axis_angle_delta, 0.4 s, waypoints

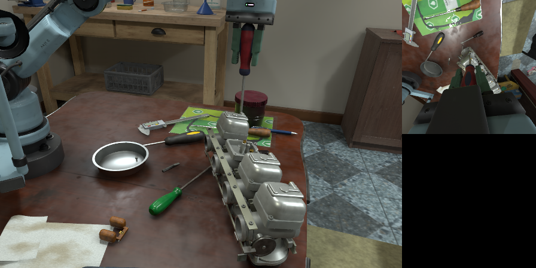R 455 -229 254, -12 -10 -99, 66 -75 0, 32. Camera 26 -741 424, 47 74 -48, 85 -52 3

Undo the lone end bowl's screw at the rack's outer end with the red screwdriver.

position: 0.1 0.1 0.0; rotation: -0.10 -0.13 -0.99 55.3; gripper: 2.2
